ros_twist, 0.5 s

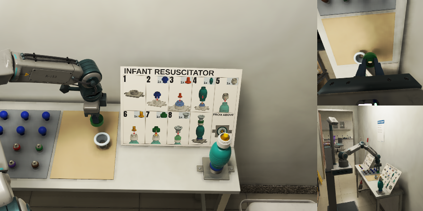R 565 -126 123, 3 -2 -100, 100 -2 3, 22. Camera -250 -291 1188, 63 -4 -77, -2 -100 4

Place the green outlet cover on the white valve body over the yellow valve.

twist: {linear: {x: -0.013, y: -0.005, z: 0.026}, angular: {x: 0.00, y: 0.01, z: 0.03}}
gripper: {position: 0.000}
